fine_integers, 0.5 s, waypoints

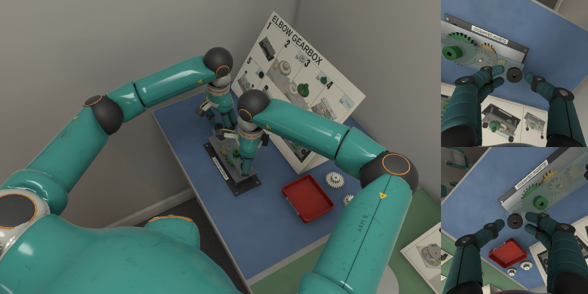R 463 -31 109, 0 2 -100, 97 26 1, 34, tips 0 -26 145, 12 26 146, -12 25 146. L 565 89 107, -1 0 -100, 38 93 0, 34, tips 0 26 145, 12 -24 146, -12 -25 146. Base. Camera -32 -160 895, 54 22 -81, 37 -93 -1
46316,-3116,10854,-19079,-24828,-286,3393,0,-2552,14515,1152,2584,14609,-1151,2520,14626,56540,8878,10716,-6051,-30764,-54,3377,0,2595,14515,1152,-2447,14618,-1151,-2536,14645,0,0,0

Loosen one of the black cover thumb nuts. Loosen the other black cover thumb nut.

46242,-2930,10854,-29001,-11591,-141,3490,0,-2587,14510,1151,2580,14631,-1151,2569,14621,56706,8882,10725,-20889,-23370,10,3463,0,2608,14513,1151,-2496,14613,-1152,-2581,14642,-21,20,-4
